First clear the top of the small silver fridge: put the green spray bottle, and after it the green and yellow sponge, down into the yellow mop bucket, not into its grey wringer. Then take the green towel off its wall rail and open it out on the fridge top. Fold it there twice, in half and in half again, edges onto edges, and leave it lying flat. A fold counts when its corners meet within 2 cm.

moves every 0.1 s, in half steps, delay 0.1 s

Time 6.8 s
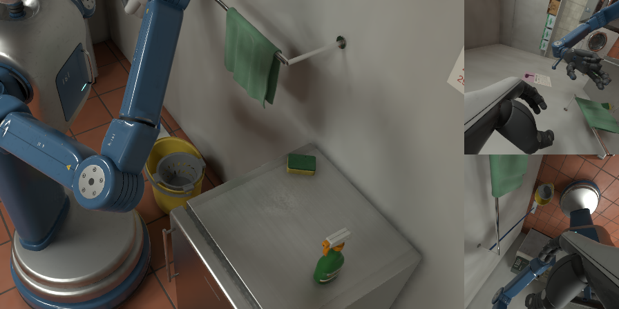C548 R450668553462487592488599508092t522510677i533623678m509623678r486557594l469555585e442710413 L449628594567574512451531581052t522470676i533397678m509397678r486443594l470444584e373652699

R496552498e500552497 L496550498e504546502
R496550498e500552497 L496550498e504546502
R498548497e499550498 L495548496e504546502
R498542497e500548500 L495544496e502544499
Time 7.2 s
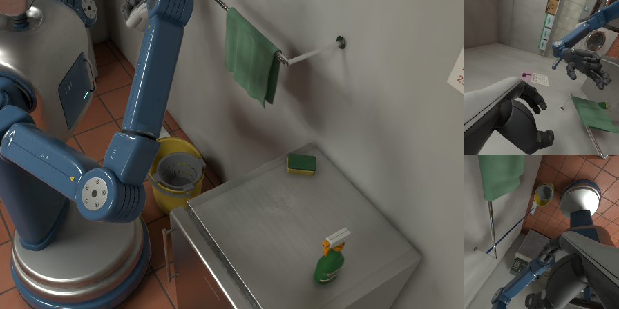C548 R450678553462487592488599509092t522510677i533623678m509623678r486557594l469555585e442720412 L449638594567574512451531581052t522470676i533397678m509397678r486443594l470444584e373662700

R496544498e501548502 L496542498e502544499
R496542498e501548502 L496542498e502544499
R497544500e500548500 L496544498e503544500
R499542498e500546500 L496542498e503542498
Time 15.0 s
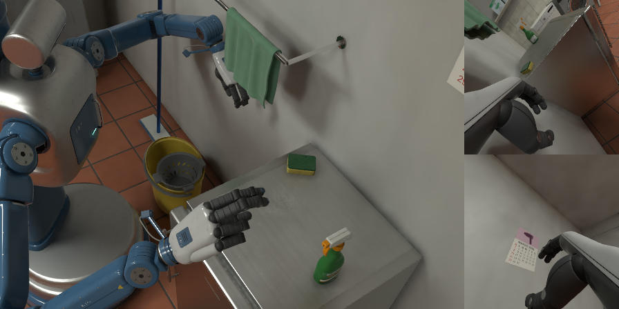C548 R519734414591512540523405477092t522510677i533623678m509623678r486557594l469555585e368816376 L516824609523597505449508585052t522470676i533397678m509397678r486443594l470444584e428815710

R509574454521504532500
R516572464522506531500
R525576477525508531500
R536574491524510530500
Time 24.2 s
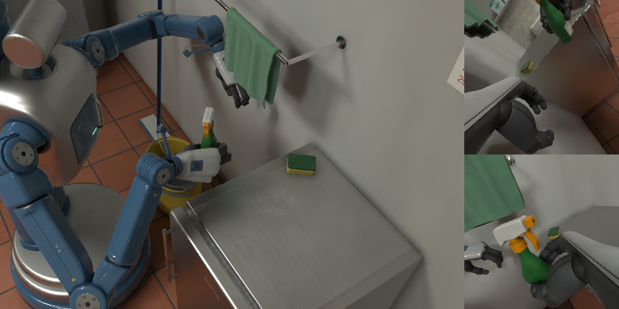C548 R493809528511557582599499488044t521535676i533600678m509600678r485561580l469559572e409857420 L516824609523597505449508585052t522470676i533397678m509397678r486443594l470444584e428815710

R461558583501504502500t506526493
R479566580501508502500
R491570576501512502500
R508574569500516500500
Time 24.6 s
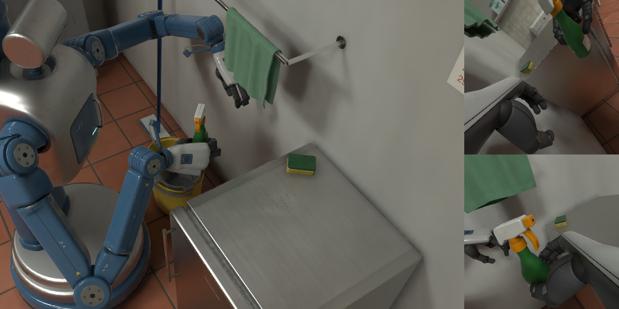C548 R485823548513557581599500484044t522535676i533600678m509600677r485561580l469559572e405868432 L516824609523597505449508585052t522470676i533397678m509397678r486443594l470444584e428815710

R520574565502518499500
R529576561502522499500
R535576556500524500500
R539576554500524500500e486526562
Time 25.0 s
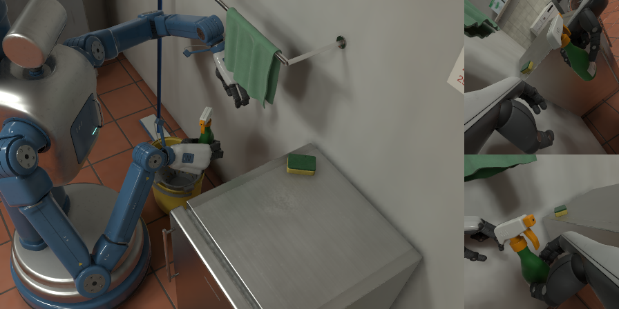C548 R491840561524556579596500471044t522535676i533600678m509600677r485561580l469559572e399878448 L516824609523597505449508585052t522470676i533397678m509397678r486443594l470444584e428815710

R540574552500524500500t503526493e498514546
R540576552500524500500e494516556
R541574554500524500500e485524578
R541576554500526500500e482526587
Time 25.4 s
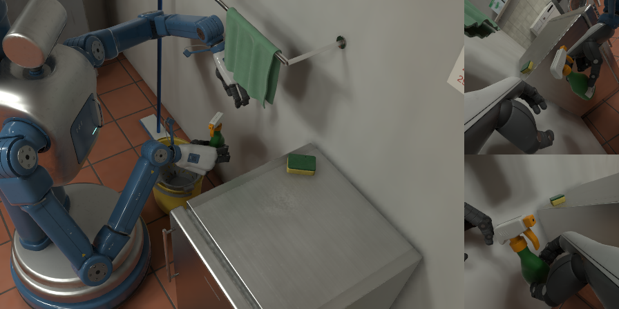C548 R500856572536557574590500456044t522535676i533600678m509600677r485561580l469559572e396883461 L516824609523597505449508585052t522470676i533397678m509397678r486443594l470444584e428815710

R540576552502526499500e481522590
R540574552502524499500e483516589
R539570551500524500500e486510587
R532556541499520498500e495504572
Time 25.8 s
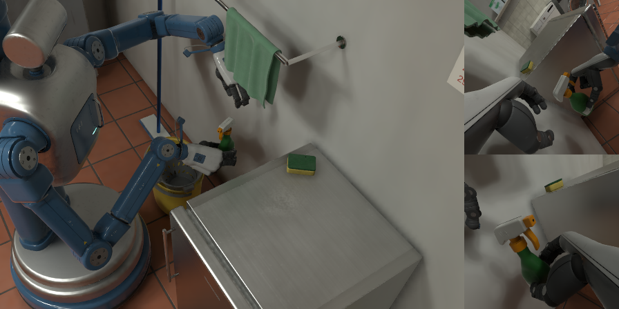C548 R508870582546556568583501444044t522535676i533600678m509600677r485561580l469559572e392888478 L516824609523597505448508585052t522470676i533397678m509397678r486443594l470444584e428815710

R522542531499516498500e509498543
R512520513e515494517
Re511494505
hold
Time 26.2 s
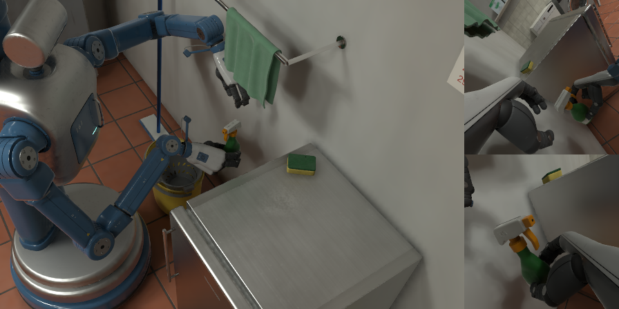C548 R514880589554557563576500435044t522535676i533600678m509600677r485561580l469559572e393888487 L516824609523597505449508585052t522470676i533397678m509397678r486443594l470444584e429815710

hold
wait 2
R500494497
hold
R500494497502502499500
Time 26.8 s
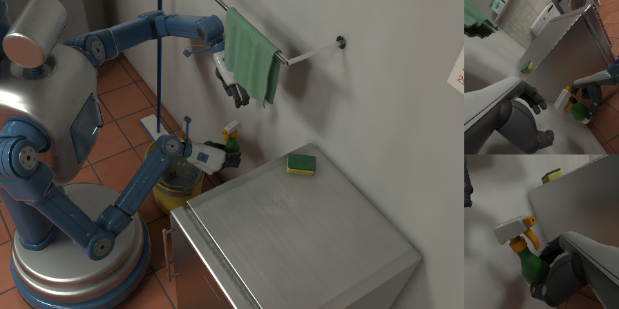C548 R514880588553557563576500435044t522535676i533600678m509600677r485561580l469559572e393887487 L516824609523597505449508585052t522470676i533397678m509397678r486443594l470444584e428815710

hold
hold
L496502478502490499500t500499500i500501500m500501500
L496510454502482499500t500498500i500501500
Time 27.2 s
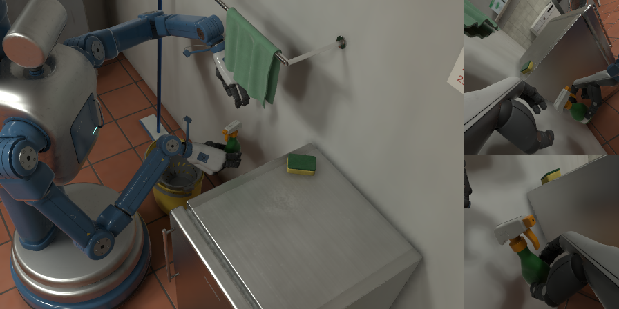C548 R514880588554556562576500435044t522535676i533600678m509600677r485561580l469559572e393887487 L516824609523597505449508585052t522470676i533397678m509397678r486443594l470444584e428815710

L494514430502476499500t500492499i500503500m500503499r500499497l500500498
L493516421502472499500t500498500i500502500m500502500r500499500l500500501
L492524424502474499500t500498500i500501500r499500500l500500501
L493536436500478497500t500494499i500503499m500504499r500500498l500500498
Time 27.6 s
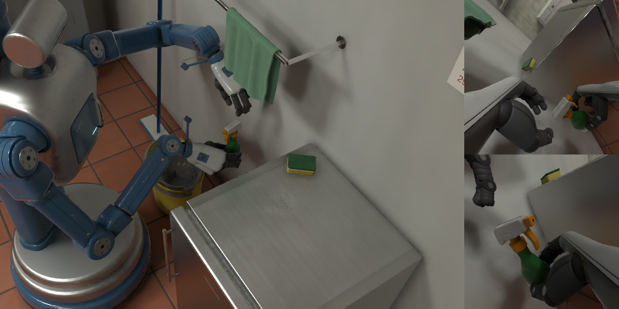C548 R514880588554556562576500434044t522535676i533600678m509600677r485561580l469559572e393887488 L516827600522597509438507578046t522466676i533399678m509399677r486443593l470444583e439821701

L495548459499486498500t500501500i500499500m501500500r500501500l501500500
L495554479t500497500i500502500m500501500r500500499l500500499
L496552495t499504501i500499501m500499501r500500502l500500502
L496544498502500499500t500503501l500500501
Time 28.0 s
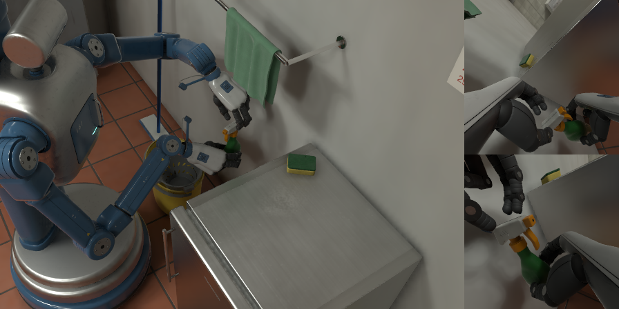C548 R514880588554556562576500435044t522535676i533600678m509600677r485561580l469559572e393887488 L515837589520597512427507568043t522464676i533400678m509400677r486443593l470444584e443830693

L497526500
hold
hold
Rt503526493
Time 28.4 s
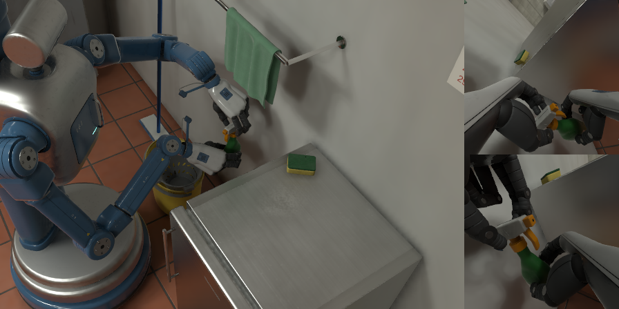C548 R514880588554556562576500435044t522535676i533600678m509600677r485561580l469559572e393887487 L515843589520597512427507568046t521467677i533400678m509400678r486443594l470444585e440832694

hold
hold
L498496497
hold
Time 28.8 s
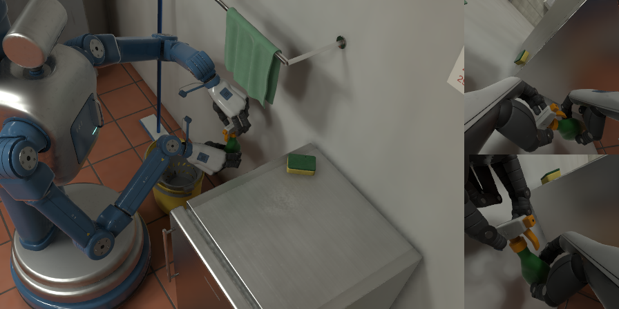C548 R514880588554556562576500435044t521535676i533600678m509600678r485561580l469559572e393887487 L515843589521597512427507568046t521467677i533400678m509400678r486443594l470444585e440832694

hold
L497496500
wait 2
Lt500496500i500504500m500503500
Lt500494500i500506500m500505500
Lt500494500i500506500m500505500
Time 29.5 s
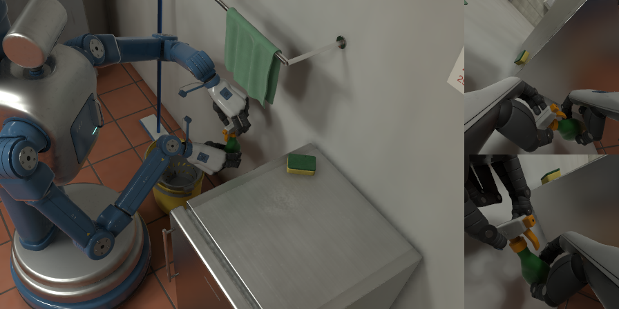C548 R514880588554556562576500435044t521535676i533600678m509600678r485561580l469559572e393887488 L515843589521597512427507568045t521467677i533400678m509400678r486443594l470444585e441832694

Lt500495500i500506500m500505500
Lt500495500i500506500m500505500
Lt500495500i500506500m500505500
Lt500495500i500506500m500505500
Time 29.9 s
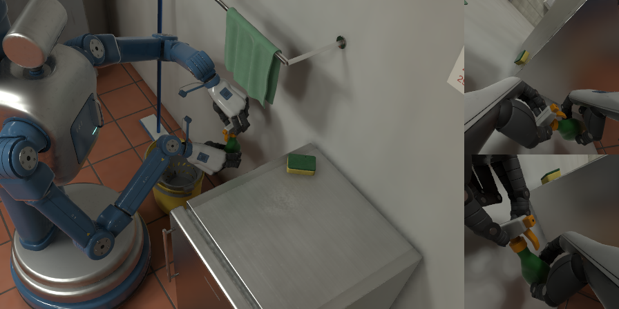C548 R514880588554556562576500435044t521535676i533600678m509600678r485561580l469559572e393887488 L515843589521597512427507568029t522459677i533409678m509408678r486443594l470444585e441832694

Lt500495500i500506500m500505500
Lt499500500i500501500m500505500
Lm500505500
Lt500488497i499507498m500503498r500500498l501500499
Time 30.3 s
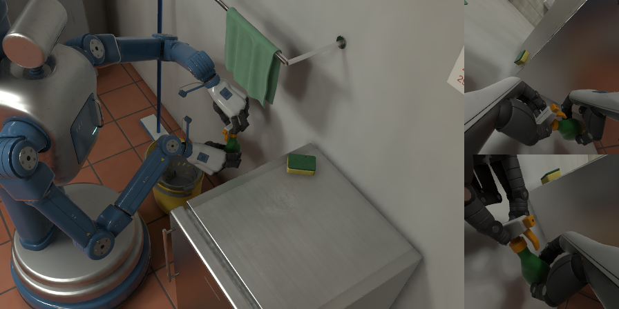C548 R514880588554556562576500435044t521535676i533600678m509600678r485561580l469559572e393887488 L515843589521597512427507568021t522456677i534414679m509413678r486443594l470444585e441832694

Lt502476493i498512496m500507496r500500496l501500496
Lt503469489i498515495m499511494r500500496
Lt503471490r500500496l501499496
Lr500500496l501499496
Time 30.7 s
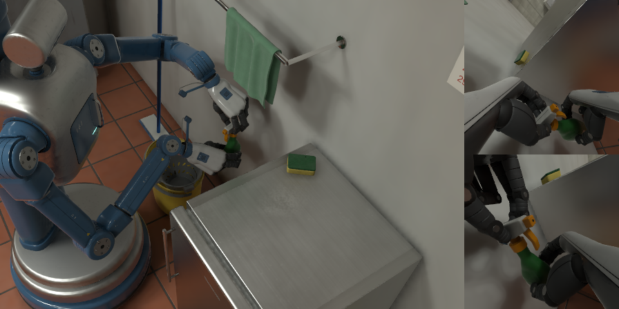C548 R514880588554556562576500435044t521535676i533600678m509600678r485561580l469559572e393887488 L515843589520597512427507568018t522454677i534415678m509414678r486443590l470444581e441832694

Li497515495r500500496
Lr500499496l500499497
Lr500499496l500499497
hold
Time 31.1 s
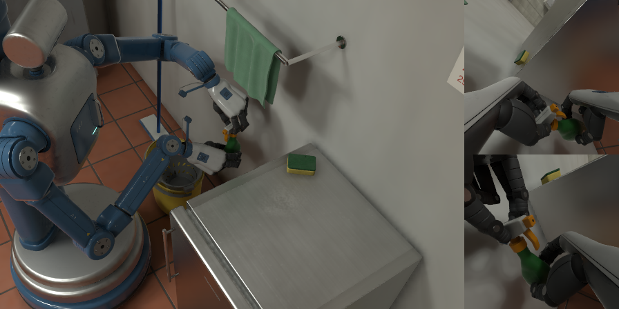C548 R514880588554556562576500434044t521535676i533600678m509600678r485561580l469559572e393887488 L515843589520597512427507568018t521454677i533415678m508414677r486443585l470443577e441832694

R497498500t502513497i499493498m500494498 Lr499499497l500499497
Rt499500500i500499500m500499500
Rt500499500i500501500m500501500 Lr499498498l500499498
hold
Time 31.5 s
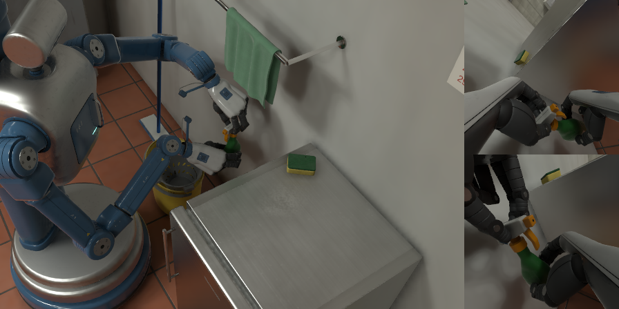C548 R514880588554556562576500435046t521533676i533601678m509601678r485561580l469559572e393888488 L515843589520597512427507568018t521454677i533415678m508414677r486442581l469442574e441832694

Rt501500500i500501500m500501500
Ri500501500m500501500 Lr500498498l500499499
Rt500495500i500505500m500505500r500500501l500500501
Rt500490500i500508500m500509500r501497504l500499502
Rt500489500i500509500m500509500r500497508l501497507
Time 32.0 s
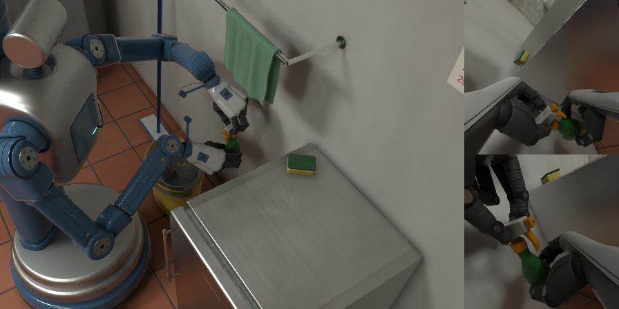C548 R514880588554556562576500435054t521530676i533605678m509605678r486560580l469559573e393888488 L515843589520597512427507568018t521454677i533415678m508414677r486439579l469440572e440832694

Rt500493500i500505500m500505500r500499506l501498504
Rr500499504l501498507
Rr500500503l501499506
Rr500500503
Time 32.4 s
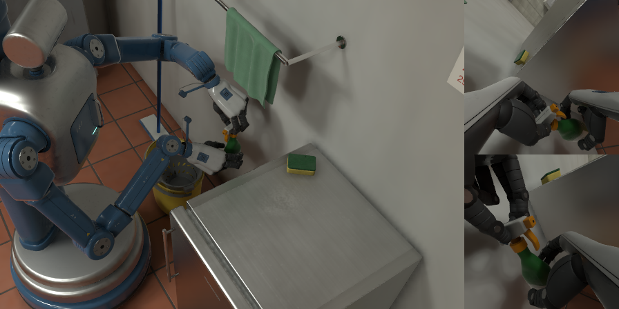C548 R514880588554556562576500435070t521521676i533612678m509612678r486557588l469556580e393888488 L515843589520597512427507568018t521454677i533415678m508414677r486439579l469440572e440832694

Rr500500503
Rr500500503l500500501
Rr500500503
hold
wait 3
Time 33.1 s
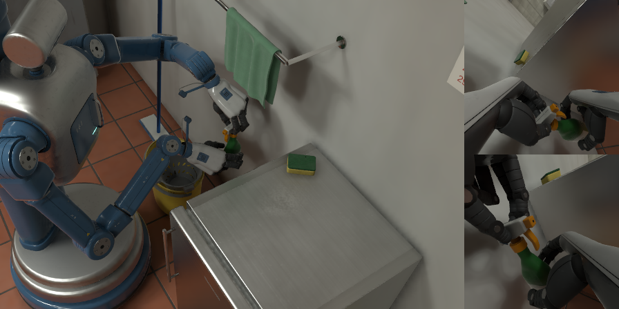C548 R514880588554556562576500435070t521520676i533612678m509612678r486558593l469556584e393888488 L515843589520597512427507568018t521454677i533415678m508414677r486439579l469440572e440832694

hold
R480496482
R463496463e479508464
R446498443500500500500e463512443
R436498432500498500500t500502500i500498500m500498500e454512432 L497496500
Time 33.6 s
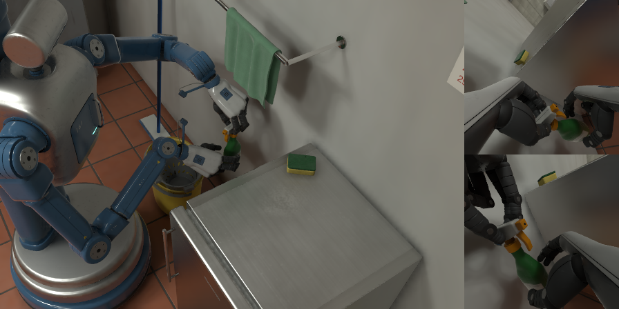C548 R511880585554556562576500434070t521520676i533612678m509612678r486558593l469556584e390889484 L515843589520597512427507568018t521454677i533415678m508414677r486439579l469440572e440832694

R428498428498494497500t500505500i500495500m500495500e446508418 L499514513500496500500
R429494433494490492500t500505500m500495500e449502406 L502534530500492500500
R441492449488482487500t500505500i500495500m500495500 L505560548500486500500
R455490466484474485500t500504500i500495500m500496500 L506574560502482499500
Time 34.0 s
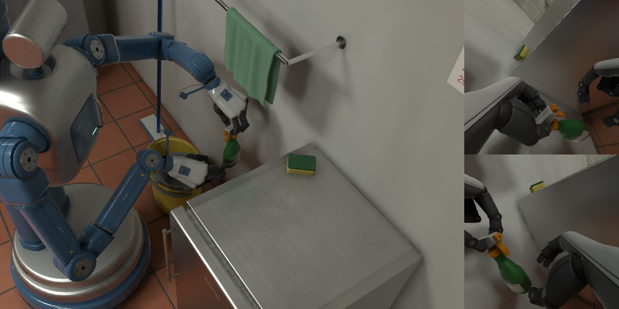C548 R497879571554556563578497437062t521524676i533608678m509608678r486558593l469556584e380890468 L516847592520597512426507566018t521454677i533415678m508414678r486439579l469440572e437832697

R465486476483472480500t500504500m500497500 L506586567502480499500
R468486479483472480500t500501500i500499500m500499500 L506584570500480497500
R466488480483470480500t500508499i500496499m500496499r500500498l501500498e509464407 L500584569500478497500e433498531
R469486481483470480500t500501500i501500500m500499500r500500501l501500501e514460406 L493580572502476499500e436498527
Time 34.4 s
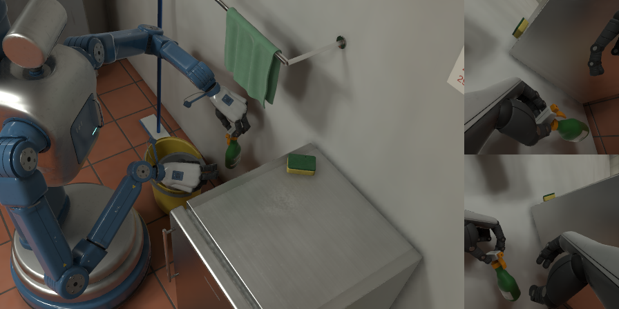C548 R489877565549558565587477455054t521529676i533603678m509604678r486558593l469556584e377887450 L518867607518597515416507554018t521454677i533415678m508414677r486439579l469440572e423830705

R469486478483470480500t500504500i500498500m500498500r500499500l501500500e512456410 L477576574502474499500e436494527
R468486479484472482500t500498501i500502501m500502501r500500501l500500501e511456416 L465570577502470499500e435482530
R468486479484472482500t500498500i500501500 L451562575502466499500e452446540
R469486481484470482500m500501500r500500501 L441556575504464499500e477406546
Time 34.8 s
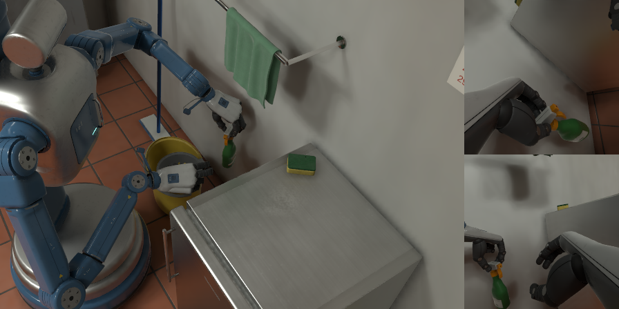C548 R482875562544560567589461477050t521531677i534602678m509602678r486557593l470555584e379878432 L513883622515597517407507537018t521454677i533415678m508414677r486439579l469440572e409828711

R470486479484470482500t500499500 L434548572504464499500e500378544
R470486479485472479500 L427544573503462500500e506388533
R469486481483472480500 L421538572503460500500e504412522
R469486481484470482500 L417534570503460500500
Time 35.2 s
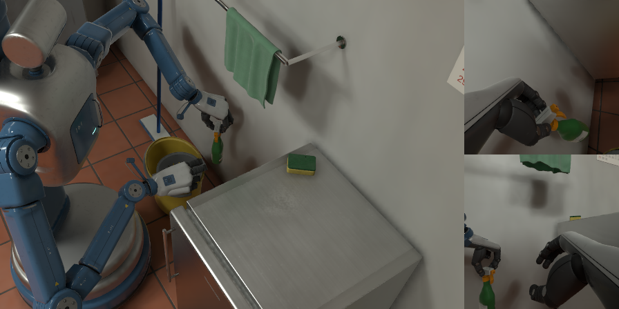C548 R476872558539563567585447500052t521530677i534603678m509603678r486557594l470555584e381868417 L499894637510597521401508512018t521454677i533415678m508414677r486439579l469440572e407805720

R469484481484470482500 L414530569504460502500t504472490i498516494
R469486481485472483500 L413526568502460503500
R474488484488478487500 L413524568504460502500
R482492488491484491500 L410522567504460502500
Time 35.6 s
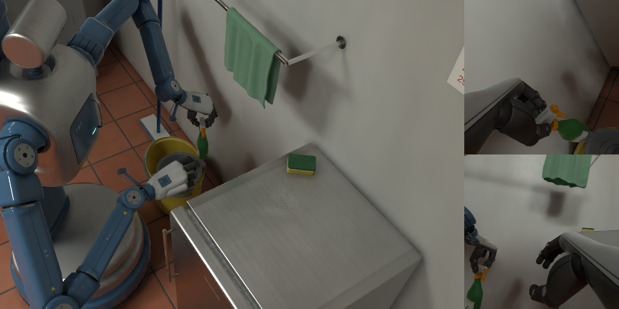C548 R470870554535566567576438522052t521530677i534603678m509603678r486557594l470555584e383857405 L482902651504597522402508484018t521454677i534415678m508414677r486439579l469440572e410788722

R490494493496490495500 L409522568504458502500
L409520568502458503500
L410522567502460503500
R499498498500500500500 L410522567505460504500
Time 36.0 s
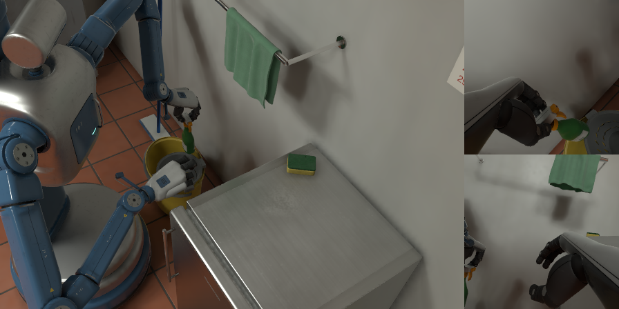C548 R468869553533567567572437528052t521530677i534603678m509603678r486557594l470555584e384852401 L464907665498598522410507457018t522454677i534415678m508414677r486439579l469440572e417776721

L409522566505460504500
L414520562504464502500
L430514550504470502500
L450508536502478503500
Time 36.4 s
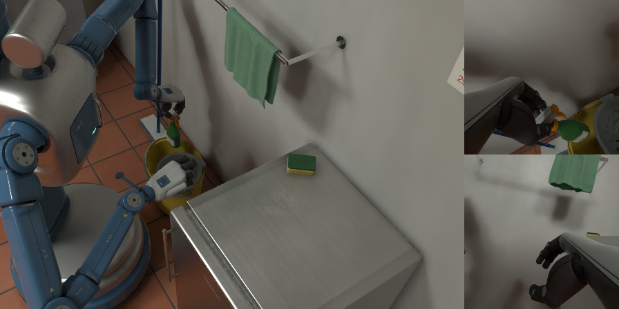C548 R468869553533567567572437528052t521530677i534603678m509603678r486557594l470555584e385852401 L446913678492597521423507436018t522454677i534415678m508414677r486439579l469440572e418773720

L474500519
L490496507
L497494500
hold
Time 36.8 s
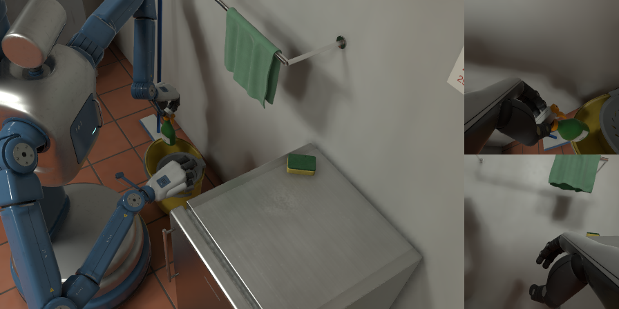C548 R468869553533567567572437528052t521530677i534603678m509603678r486557594l470555584e385852401 L442914681489597520428507431018t522454677i534415678m508414677r486439579l469440572e418772720

hold
hold
L500492500
hold
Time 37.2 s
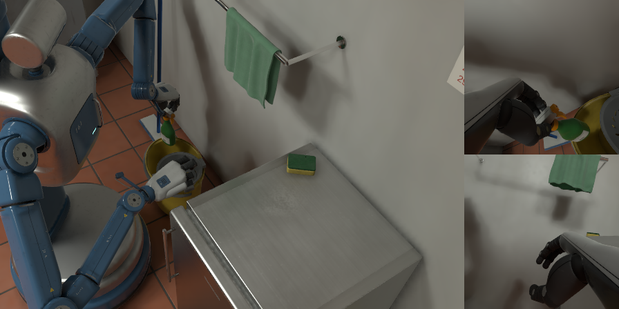C548 R468869553533567567572437528052t521530677i534603678m509603678r486557594l470555584e385852401 L441914681489597521428507431018t522454677i534415678m508414677r486439579l469440572e418773720

hold
L499494498
hold
hold
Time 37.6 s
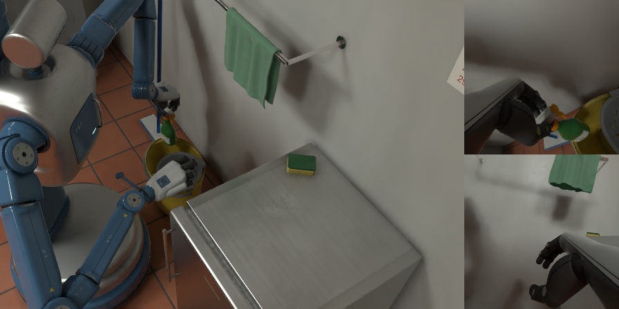C548 R468869553533567567572437528052t521530677i534603678m509603678r486557594l470555584e385852401 L442914681489597521428507431018t522454677i534415678m508414677r486439579l469440572e418772720

L506508488502496499500
L515526479502494499500
L512552482
L504570492500498500500
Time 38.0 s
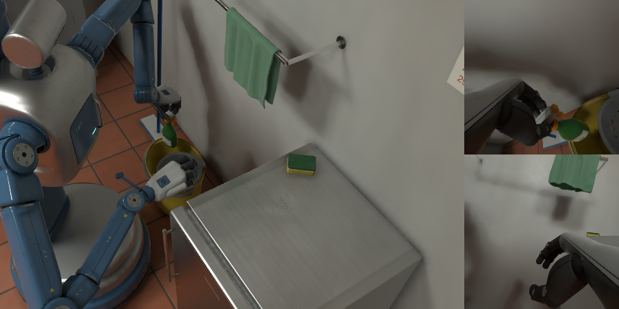C548 R468869553533567567572437528052t521530677i534603678m509603678r486557594l470555584e385852401 L444918679488597521430507429018t522454677i534415678m508414677r486439579l469440572e413780722

L499582498
L497584500
L497584500
L496584498
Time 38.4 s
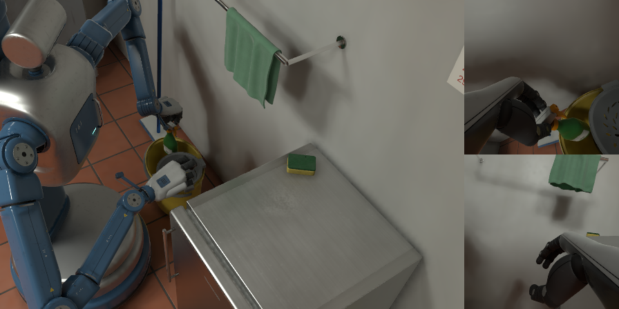C548 R468869553533567567572437528052t521530677i534603678m509603678r486557594l470555584e385851401 L444936678487597521430506429018t522454677i534415678m508414677r486439579l469440572e398802723

L499584498
L497582500
L499578498
L497570500
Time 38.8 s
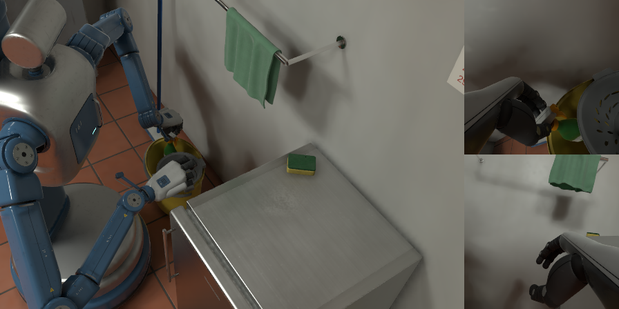C548 R468869553533567566572437528052t521530677i534603678m509603678r486557594l470556584e385851401 L444954678487597521430506429018t522454677i534415678m508414677r486439579l469440572e388821718

L499562498t505472490i496517494
L497554500
L497552500e489542478
L497552500e492540476
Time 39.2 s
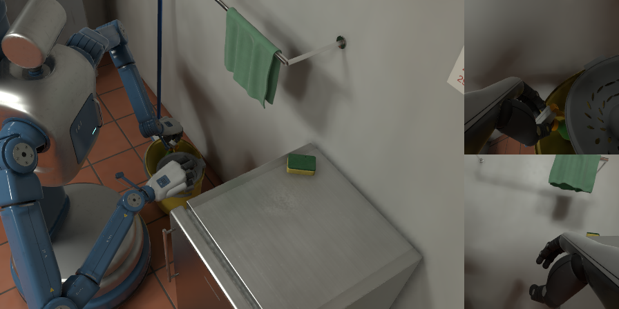C548 R468869553533567567572437528052t521530677i534603678m509603678r486557594l470556584e385851401 L444968678487597521430506429018t522454677i533415678m508415677r486439579l469440572e383833713

L499552498e492540476
L499550498
L499546498
L500536500
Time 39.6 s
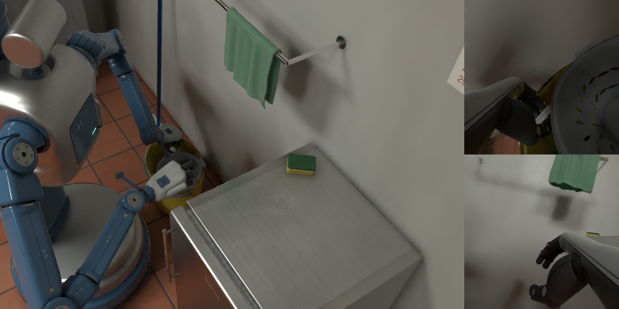C548 R468869553533567567572437528052t521530677i534603678m509603678r486557594l470555584e385852401 L444980678488597521430507429018t522454677i533415678m508415677r486439579l469440572e381841708

L499518498
L497502500
hold
Lt503472490m500510496
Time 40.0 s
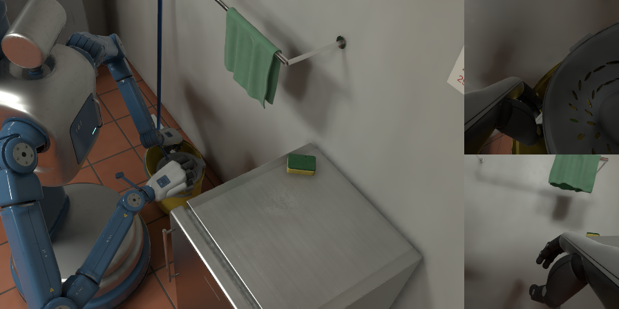C548 R468869553533567567572437528052t521530677i534603678m509603678r486557594l470555584e385851401 L444984678488597521430507429018t522454677i533415678m508415677r486439579l469440572e380846705

hold
L500500500
L500504500
L499506498
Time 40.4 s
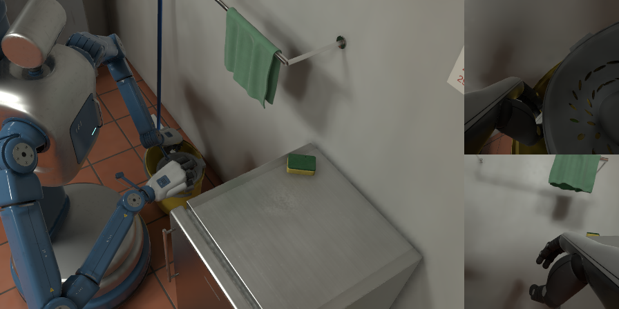C548 R468869553533567567572437528052t521530677i534603678m509603678r486557594l470555584e385851401 L444985678488597521430507429018t522454677i533415678m509414678r486439579l469440572e380846705

L499506498
L500506500
L500506500
L499506498
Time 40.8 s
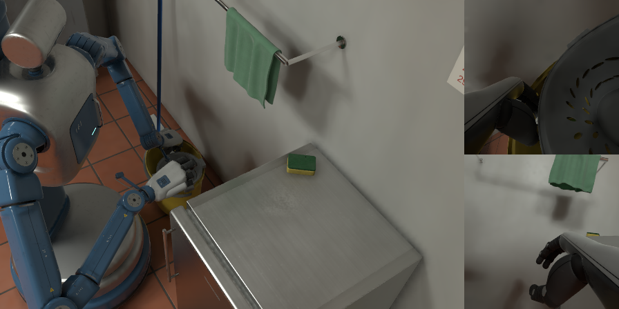C548 R468869553533567567572437528052t521530677i534603678m509603678r486557594l470555584e385851401 L444987678488597521430507429018t522454677i533415678m509414678r486439579l469440572e379848704

L499506498
L500506500
L500508500
L500498500
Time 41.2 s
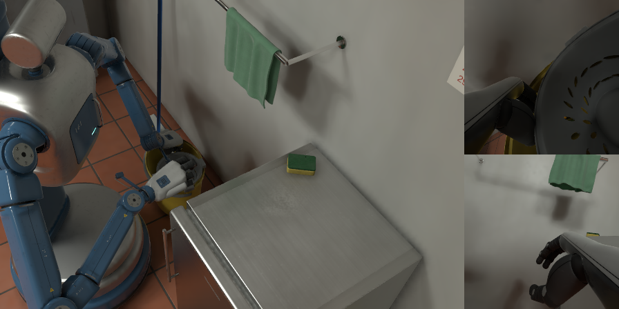C548 R468869553533567567572437528052t521530677i534603678m509603678r486557594l470555584e385851401 L444989678488597521430507429018t522454677i533415678m509414678r486439579l469440572e379849703

L497496500
hold
hold
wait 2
L498500501
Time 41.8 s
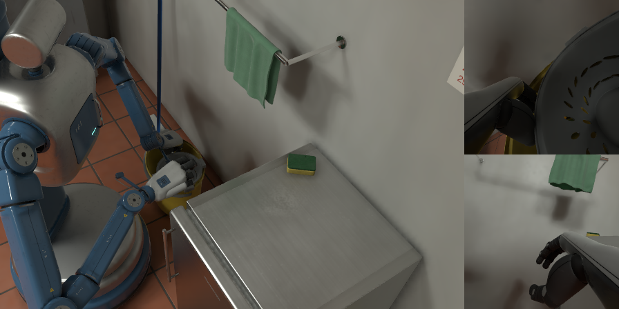C548 R468869553533567567572437528052t521530677i534603678m509603678r486557594l470555584e385852401 L444989678488597521430507429018t522454677i533415678m509414678r486439579l469440572e379849703

L498502501t502479494i498513496m500508497
Lt501493498i499504499m500503499
Lt500501500i500499500m500499500
hold
Li500499500m500499500
Lt500501500m500499500
L499498498t500503500i500497500m500497500
